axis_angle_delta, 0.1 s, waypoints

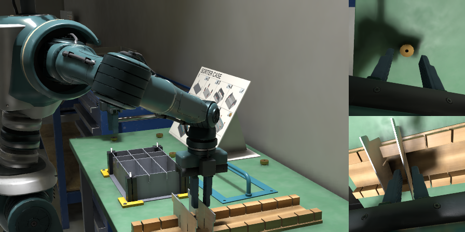R 292 -404 74, -3 1 -100, 99 -16 -3, 18. L 408 430 49, 0 0 -100, -7 -100 0, 46. Base. Camera -262 -1315 529, 46 86 -23, 88 -48 -3

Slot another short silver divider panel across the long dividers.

right position: 0.0 0.0 -0.9; rotation: -0.05 -0.22 0.97 1.0; gripper: 1.5
left position: 0.0 0.0 0.0; rotation: -0.37 0.69 0.62 0.4
base: 0.0 0.0 0.0
